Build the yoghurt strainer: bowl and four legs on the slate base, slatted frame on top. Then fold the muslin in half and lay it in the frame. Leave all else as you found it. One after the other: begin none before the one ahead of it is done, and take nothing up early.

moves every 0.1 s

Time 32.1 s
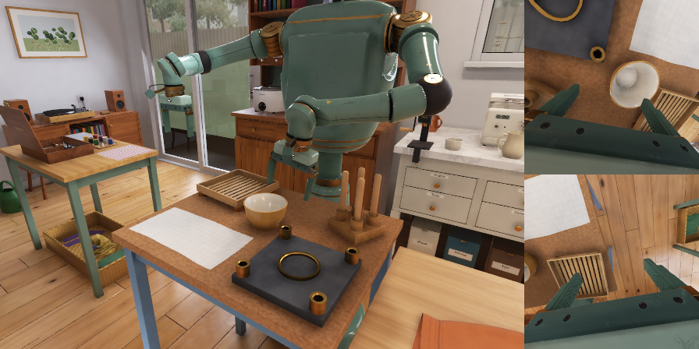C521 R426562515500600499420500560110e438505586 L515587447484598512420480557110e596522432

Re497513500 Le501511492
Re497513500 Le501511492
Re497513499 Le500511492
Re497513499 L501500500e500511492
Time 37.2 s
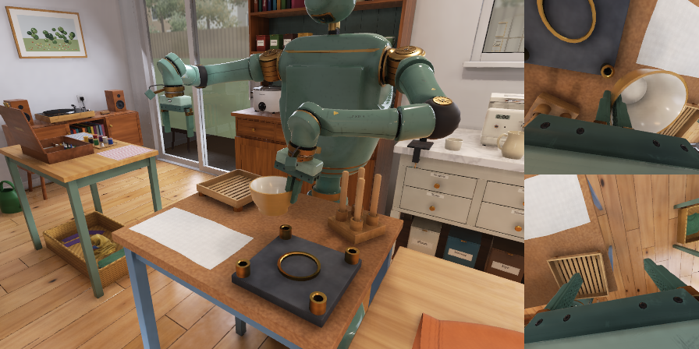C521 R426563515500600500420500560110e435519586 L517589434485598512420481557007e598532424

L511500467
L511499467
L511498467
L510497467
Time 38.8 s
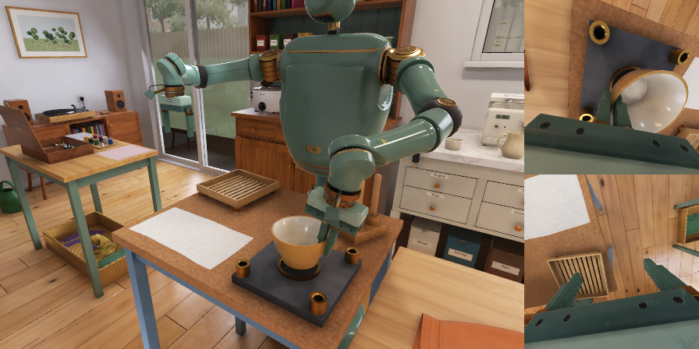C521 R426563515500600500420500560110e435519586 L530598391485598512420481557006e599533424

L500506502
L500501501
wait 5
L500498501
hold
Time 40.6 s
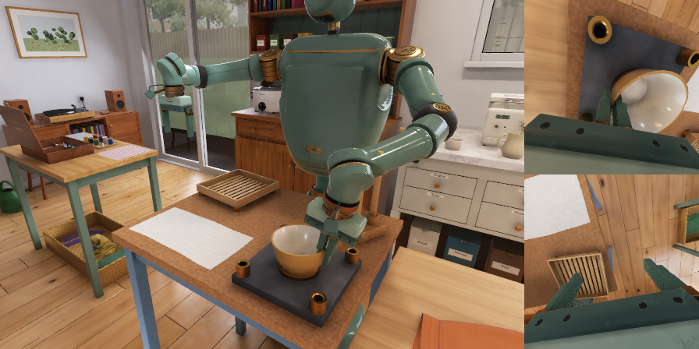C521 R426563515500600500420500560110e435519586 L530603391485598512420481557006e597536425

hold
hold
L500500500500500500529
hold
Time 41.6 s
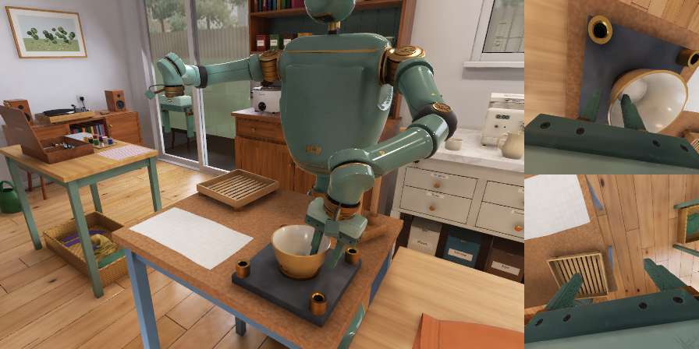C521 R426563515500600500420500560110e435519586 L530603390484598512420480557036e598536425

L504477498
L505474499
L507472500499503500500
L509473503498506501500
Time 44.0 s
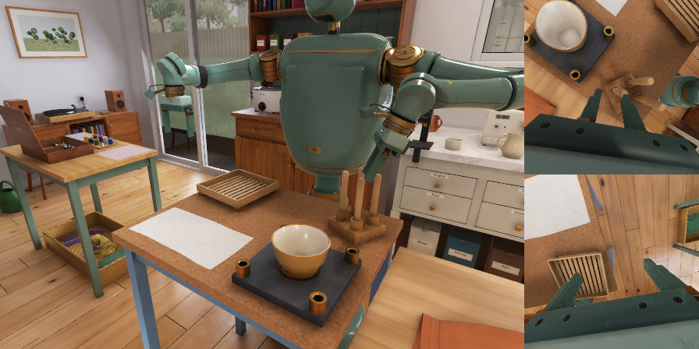C521 R426562515500600500420500560110e435519586 L565570432463593510521498598036e657518437

L509500516499507502500
L507499512500505502500
L505500506
L502500502
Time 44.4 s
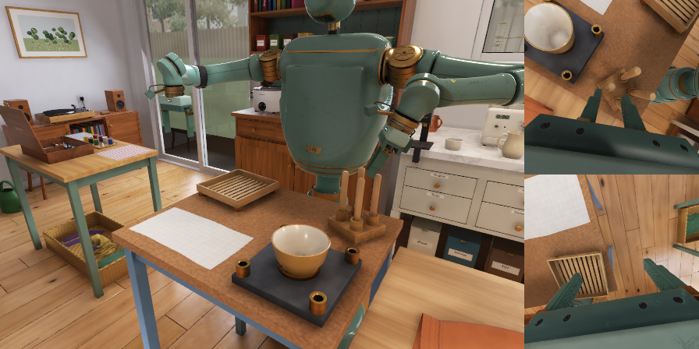C521 R426562515500600500420500560110e435519586 L568570437462592512528500596036e661515440

hold
L500499500500501500500
hold
L500500500500500500500
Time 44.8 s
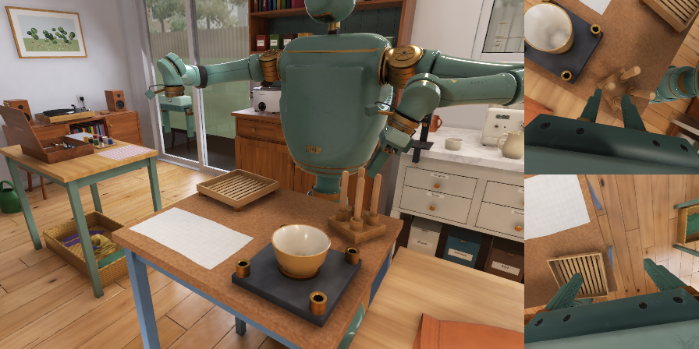C521 R426562515500600500420500560110e435519586 L568570437462592512529499596036e661515440

L500501500
L497506501
L494512502
L493517502
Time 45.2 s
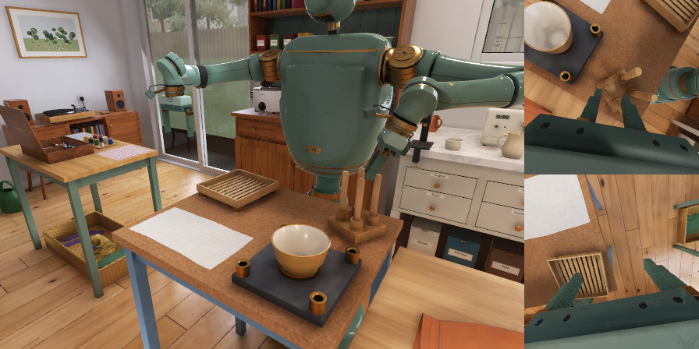C521 R426562515500600500420500560110e435519586 L566573437462592512529499596036e659517439

L492520502
L492520503
L492519504
L493517503
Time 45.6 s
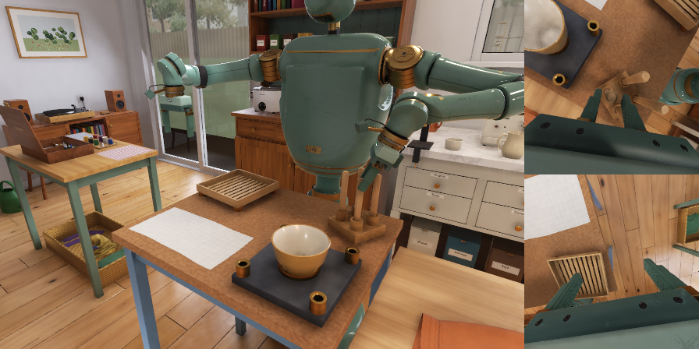C521 R426562515500600500420500560110e435519586 L563581438462592512529499596036e656522438

L494516502
L494513501
L495509500
L497505500
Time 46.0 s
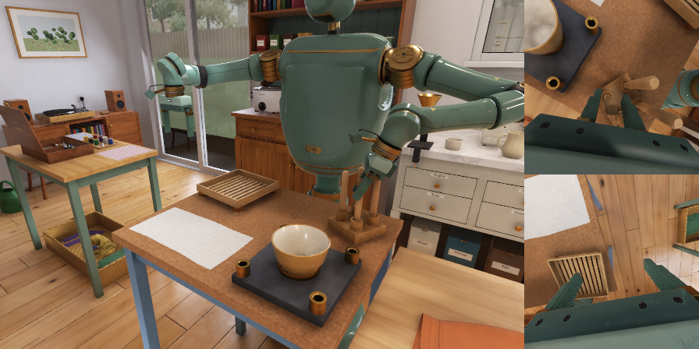C521 R426562515500600500420500560110e435519586 L560587439462592512529499596036e653526437

hold
hold
hold
L501499501500500500465
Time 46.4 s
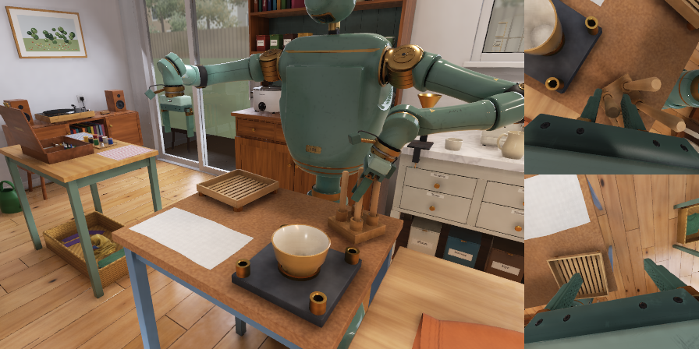C521 R426562515500600500420500560110e435519586 L560588439462592512529499596036e653527437

hold
hold
L500500500
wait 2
L500494500
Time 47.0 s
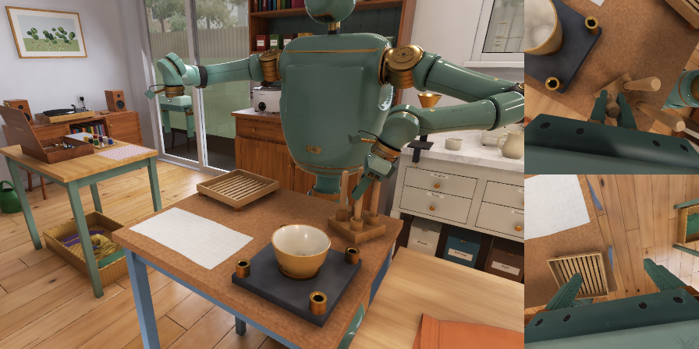C521 R426562515500600500420500560110e435519586 L560587439462592512529499596017e653527437

L500489500
L500483501
L500479501
L501473501
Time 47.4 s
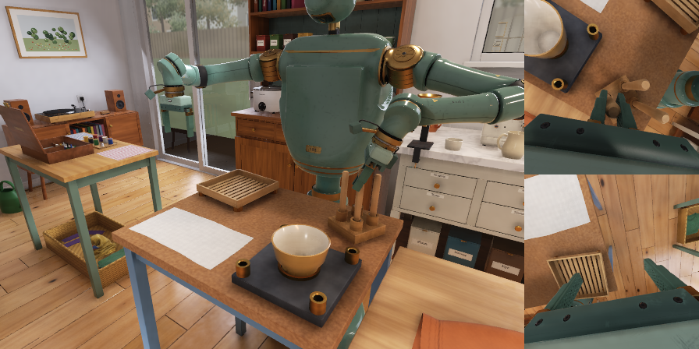C521 R426562515500600500420500560110e435519586 L560581439462592512529499596017e654524436

L502469501
L502466500
L500464499500500500500
L493469495500498500500
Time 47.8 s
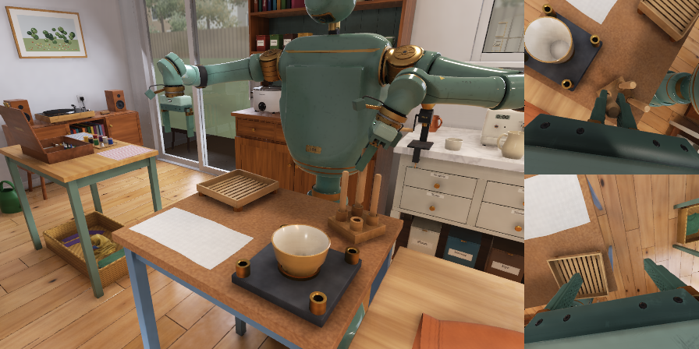C521 R426562515500600500420500560110e435519586 L561567439462592512529500596017e655519436

L484478490500495500500
L475489484500490500500
L469497480500487500500
L466500478500487500500
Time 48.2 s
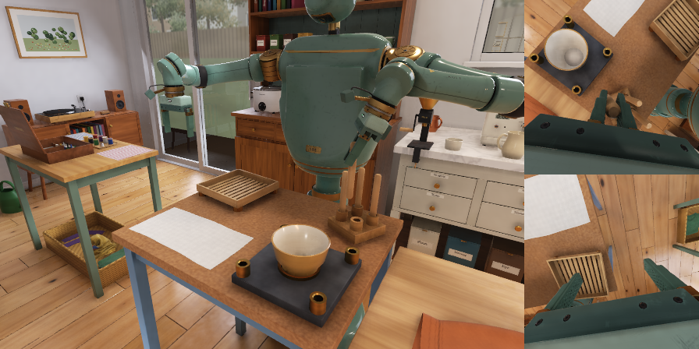C521 R426562515500600500420500560110e435519586 L551561433461592508517499599017e645522430

L465499477500487500500
L465498478499486501500
L465498479499486501500
L465498480499487500500
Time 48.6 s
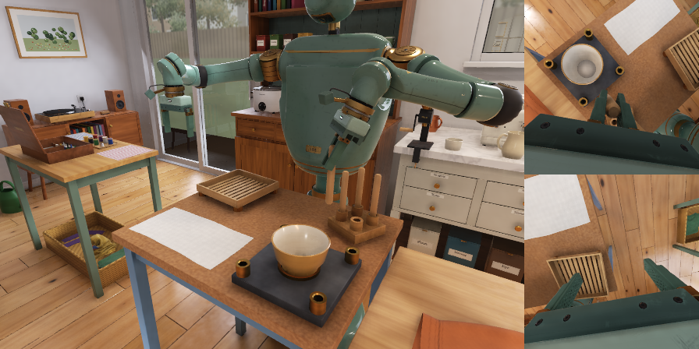C521 R426562515500600500420500560110e435519586 L534561423460592499495499600017e630525425

L466499481499487500500
L466500481499486501500
L466500479499486501500
L466499478500486500500
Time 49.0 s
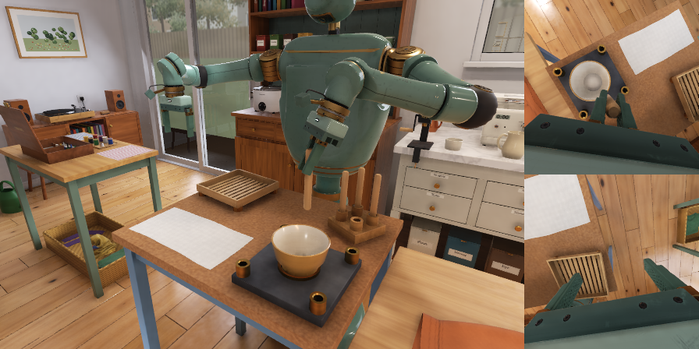C521 R426562515500600500420500560110e435519586 L520561414461592491476499597017e614526422

L466500478500487500500
L466499479499487501500
L466498478499487501500
L467499478499486500500
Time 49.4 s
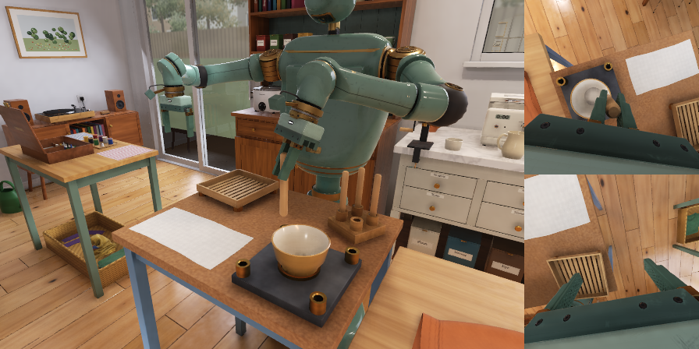C521 R426562515500600500420500560110e435519586 L505560405464592485458498591017e598525422

L466500478499486500500
L467499478499487501500
L469498478499487501500
L473500480499487501500
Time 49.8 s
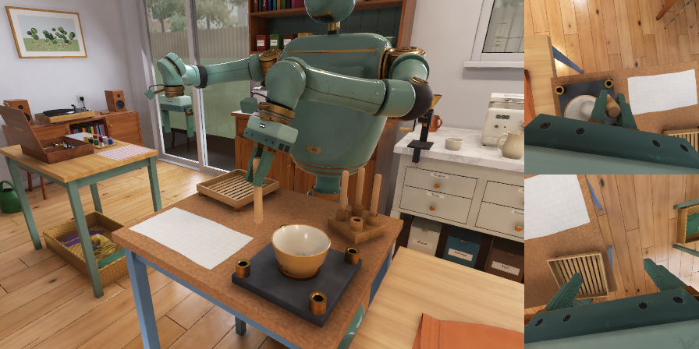C521 R426563515500600500420500560110e435519586 L493560397467592479444499583017e581522425

L477504483499488500500
L484513487499492500500
L489521492
L495524496
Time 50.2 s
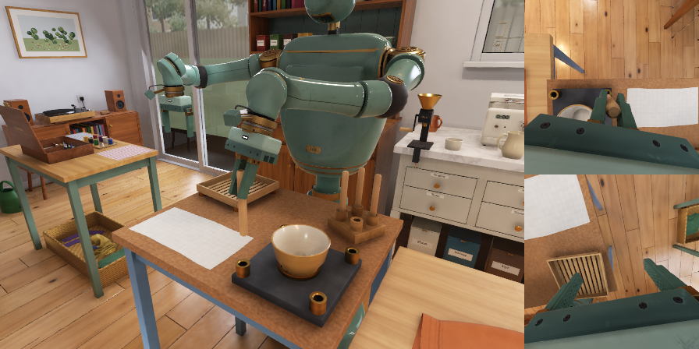C521 R426563515500600500420500560110e435519586 L484566392470592475434499575017e570521431

L499521499
L501516500
L501511500
L500506501
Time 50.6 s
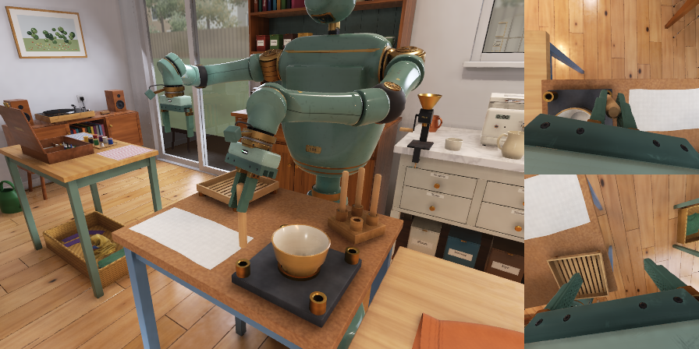C521 R426562515500600500420500560110e435519586 L484572392470592475434499575017e569525432

hold
hold
hold
L500503500
L500508500
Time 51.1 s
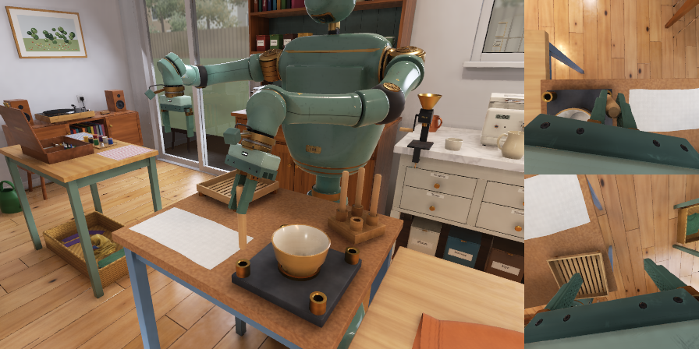C521 R426562515500600500420500560110e435519586 L484573392470592475434499575017e569525432

L500511500
L499512500
L499513500
L499512499
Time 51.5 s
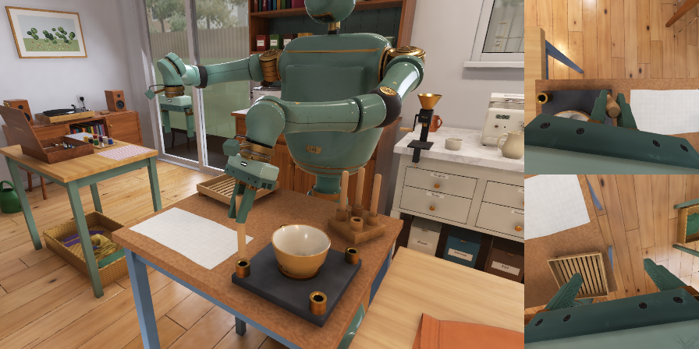C521 R426563515500600500420500560110e435519586 L484579392470592475434499575017e568528433

L501510499
L501507500
L501506501
L501504501
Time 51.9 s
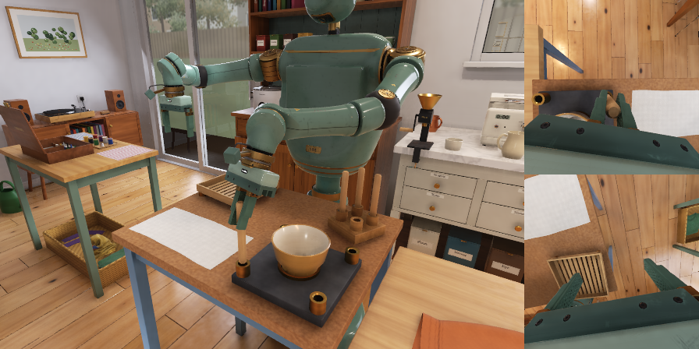C521 R426562515500600500420500560110e435519586 L484582391470592474434499575017e568529434

L501502501
hold
hold
hold
L500502500
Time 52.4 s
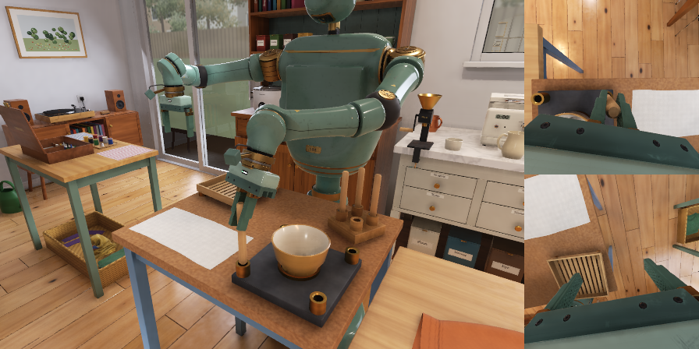C521 R426563515500600500420500560110e435519586 L484583391470592474434499575017e568530434

L500504499
L500506499
L500506500
L500507500499500500500
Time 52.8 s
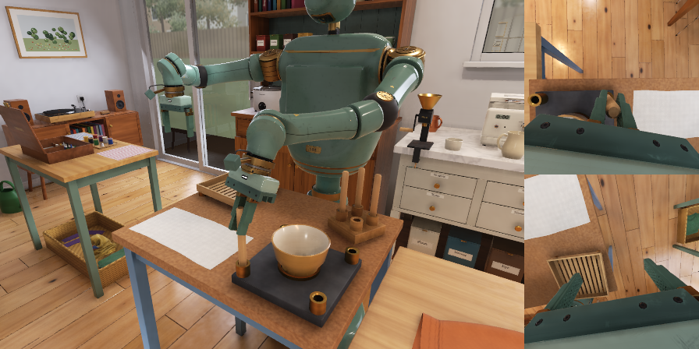C521 R426563515500600500420500560110e435519586 L484585391470592475434499575017e567530435

L500507500
L500507500
L501507500
L501506501
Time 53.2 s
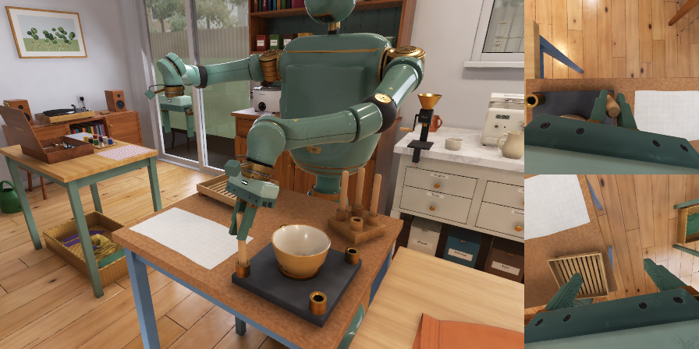C521 R426563515500600500420500560110e435519586 L484589391470592474434500575017e567532435

L501506500
L500505500
L500504500
L500505500
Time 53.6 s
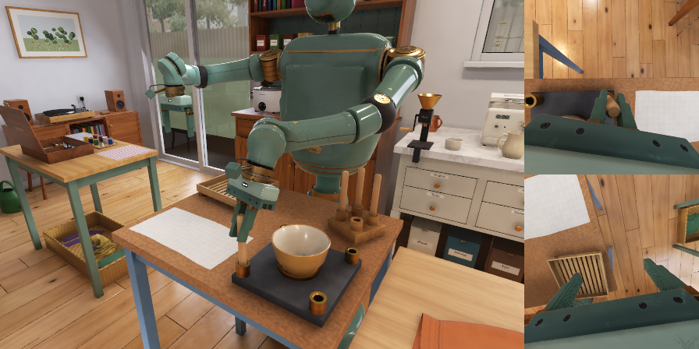C521 R426562515500600500420500560110e435519586 L484590391470592474434500575017e567532436

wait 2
L501506500
L500508500
L500509499
L501511499
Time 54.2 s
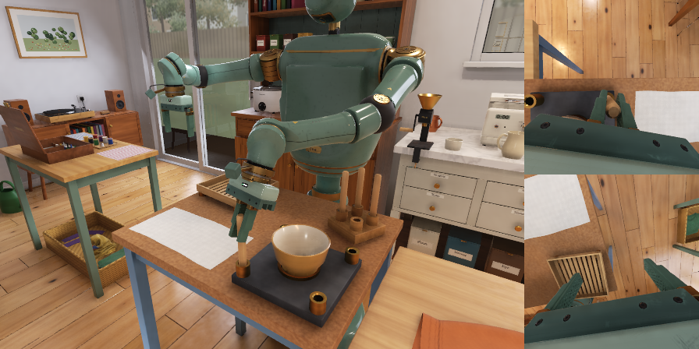C521 R426562515500600500420500560110e435519586 L484590391469591474434500575017e566532436

L501512500
L501513500
hold
hold
